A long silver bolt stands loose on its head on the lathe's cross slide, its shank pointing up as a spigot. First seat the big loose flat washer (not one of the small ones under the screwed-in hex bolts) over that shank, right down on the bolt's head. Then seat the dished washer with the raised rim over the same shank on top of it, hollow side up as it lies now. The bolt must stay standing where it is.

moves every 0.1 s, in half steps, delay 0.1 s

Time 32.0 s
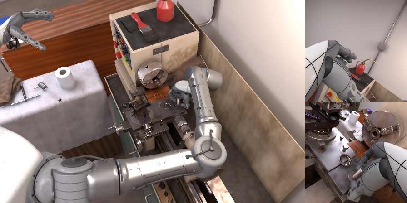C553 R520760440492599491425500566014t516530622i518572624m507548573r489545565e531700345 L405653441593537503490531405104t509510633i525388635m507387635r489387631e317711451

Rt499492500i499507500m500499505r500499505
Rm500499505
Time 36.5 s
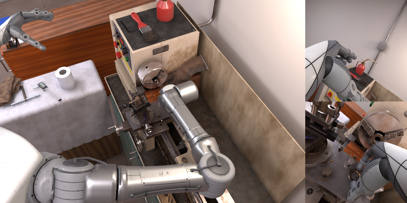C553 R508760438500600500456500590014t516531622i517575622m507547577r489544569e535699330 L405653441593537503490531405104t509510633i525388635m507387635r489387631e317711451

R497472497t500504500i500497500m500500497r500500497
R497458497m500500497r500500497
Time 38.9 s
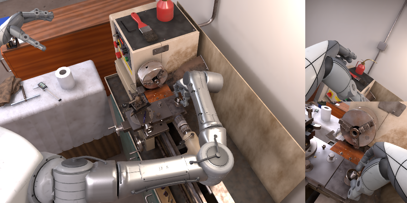C553 R521754440481598490456500590012t517533622i517574624m507548573r489545565e535695337 L405653441593537503490531405104t509510633i525388635m507387635r489387631e317711451

R497518497
R499510499t500502499
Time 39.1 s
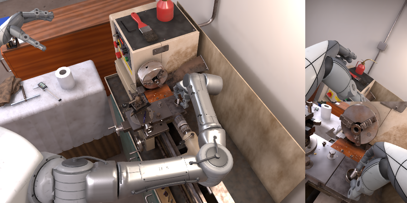C553 R521757440481598490456500590012t517533622i517574624m507548573r489545565e534697337 L405653441593537503490531405104t509510633i525388635m507387635r489387631e317711451

R499504499t500501500i500499500
R496500498t500499500i500501500
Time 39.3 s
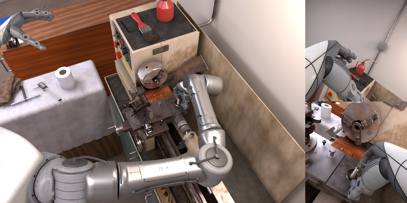C553 R521758440481598490456500590012t517532622i517574623m507548573r489545565e534698337 L405653441593537503490531405104t509510633i525388635m507387635r489387631e317711451

hold
Rt500499500i500502500
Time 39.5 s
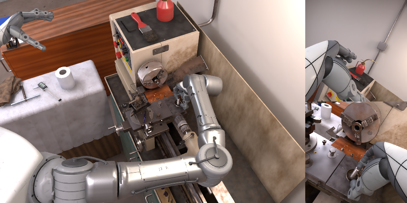C553 R521758440482598490456500590013t517532622i517574623m507548573r489545565e534698337 L405653441593537503490531405104t509510633i525388635m507387635r489387631e317711451

Rt500498500
Rt499497500i499504500
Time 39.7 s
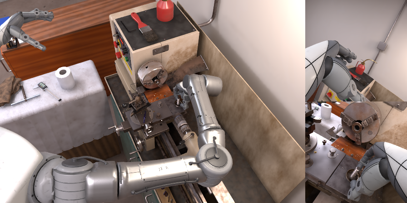C553 R521758440482598490456500590014t517532622i517575623m507548573r489545565e534698337 L405653441593537503490531405104t509510633i525388635m507387635r489387631e317711451

Rt499491500i499506500m500500502r500499502
Rt498490500i499506500m500499504r500499504
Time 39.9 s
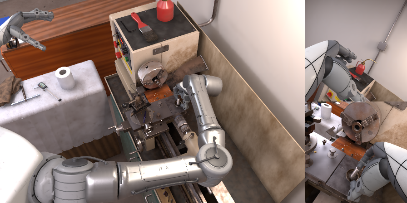C553 R521758440482598490456500590017t516529622i517577624m507548573r489545565e534698337 L405653441593537503490531405104t509510633i525388635m507387635r489387631e317711451

Rt499493500i500503500m500499505r500499505
Ri500500499m500500504
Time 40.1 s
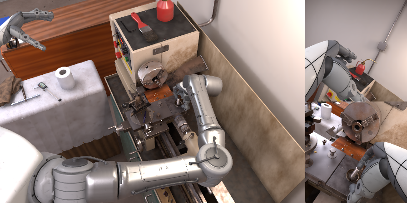C553 R521758440482598490456500590026t515522622i516581624m507547576r489544568e534698337 L405653441593537503490531405104t509510633i525388635m507387635r489387631e317711451

Ri500499500m500500503
Ri500499500r500500501
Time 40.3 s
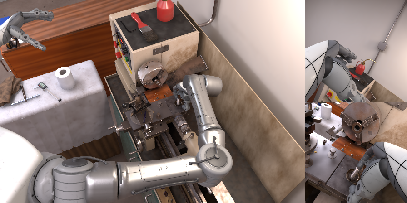C553 R521758440482598490456500590027t515521622i517581623m507547579r489544570e534698337 L405653441593537503490531405104t509510633i525388635m507387635r489387631e317711451

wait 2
R499478499
R499458499
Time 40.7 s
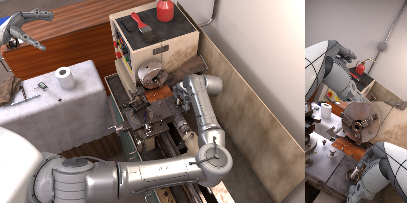C553 R521758440482598490456500590026t515521622i517581623m507547580r489544571e534698337 L405653441593537503490531405104t509510633i525388635m507387635r489387631e317711451

R496438498503500500500
R496426496506500497500
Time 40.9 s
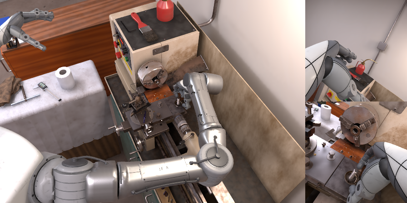C553 R521754440482598491456500590026t515521622i517580623m507547580r489544571e535696337 L406653441593537503490531405104t509510633i525388635m507387635r489387631e317711451

R496418496512500492500e509460483
R496418496517500489500e509460478
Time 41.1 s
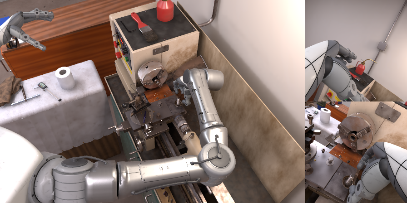C553 R521747440482598493456499590026t515521622i517580623m507547580r489544571e536693335 L405653441593537503490531405104t509510633i525388635m507387635r489387631e317711451

R495420494520500486500e508466471
R493422493522500485500e507468463
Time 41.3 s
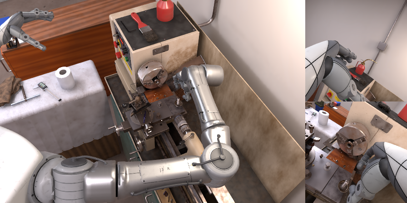C553 R521738440487599499456495589026t515521622i517580623m507547580r489544571e537688332 L405653441593537503490531405104t509510633i525388635m507387635r489387631e317711451

R489422486524498485500e507462458
R484426477524498485500e504464449
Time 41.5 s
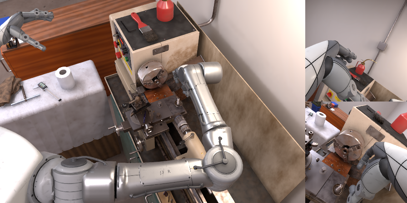C553 R521729440493599507455491589026t515521622i517580623m507547580r489544571e538684327 L405653441593537503490531405104t509510633i525388635m507387635r489387631e317711451

R476440463523500486500
R467454451520500489500
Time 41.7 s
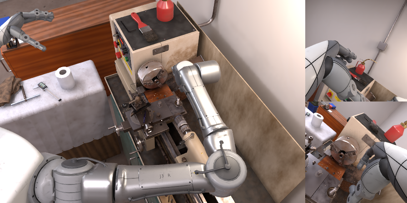C553 R520722438498599516454485587026t515521622i517580623m507547580r489544571e538679321 L406654441593537503490531405104t509510633i525388635m507387635r489387631e318711452

R467478454513500493500
R475492468507500496500
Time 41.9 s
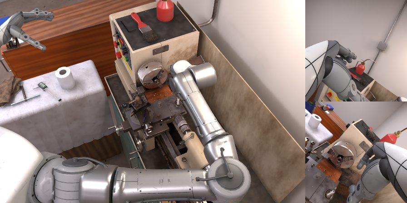C553 R517716434503597524453480586026t515521622i517580623m507547580r489544571e538675313 L405653441593537503490531405104t509510633i525388635m507387635r489387631e317711451

R488500484
hold
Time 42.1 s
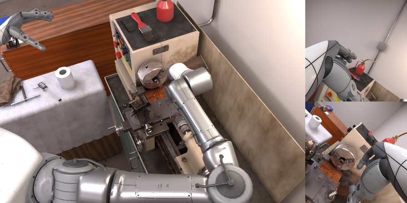C553 R514715430505596527453479586026t515521622i517580623m507547580r489544571e538672309 L405653440593537503490531405104t509510633i525388635m507387635r489387631e317711451

hold
hold
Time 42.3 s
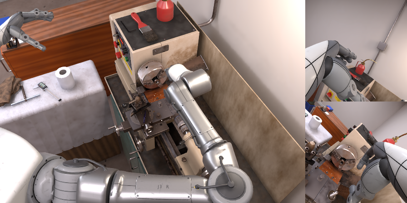C553 R514715430505596527453478586026t515521622i517580623m507547580r489544571e538672308 L405653441593537503490531405104t509510633i525388635m507387635r489387631e317711451

hold
hold
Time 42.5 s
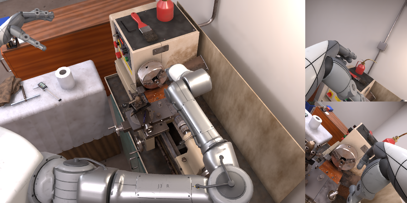C553 R514716430505596527453478586026t515521622i517580623m507547580r489544571e538672308 L406653441593537503490531405104t509510633i525388635m507387635r489387631e317711451

hold
R497498497
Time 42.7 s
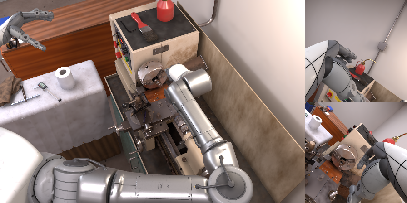C553 R514715429505596527453478586026t515521622i517580623m507547580r489544571e538672308 L405653441593537503490531405104t509510633i525388635m507387635r489387631e317711451

hold
hold
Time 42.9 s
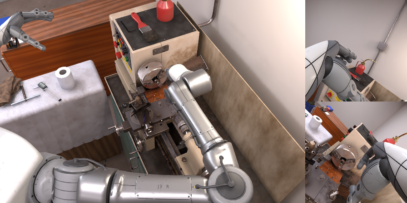C553 R514716429505596527453478586026t515521622i517580623m507547580r489544571e538672308 L405653441593537503490531405104t509510633i525388635m507387635r489387631e317711451

hold
hold
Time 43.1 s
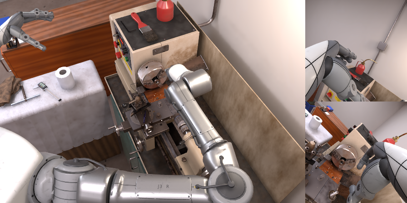C553 R514716429505596527453478586026t515521622i517580623m507547580r489544571e538672308 L406653441593537503490531405104t509510633i525388635m507387635r489387631e317711451

hold
R496498498
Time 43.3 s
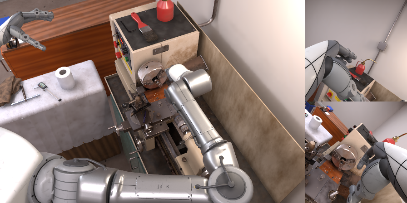C553 R514715429505596527453478586026t515521622i517580623m507547580r489544571e538672308 L405653441593537503490531405104t509510633i525388635m507387635r489387631e317711451

hold
hold
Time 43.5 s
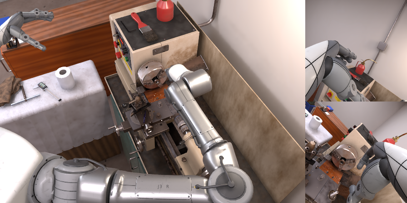C553 R514715429505596527453478586026t515521622i517580623m507547580r489544571e538672308 L405653441593537503490531405104t509510633i525388635m507387635r489387631e317711451

done
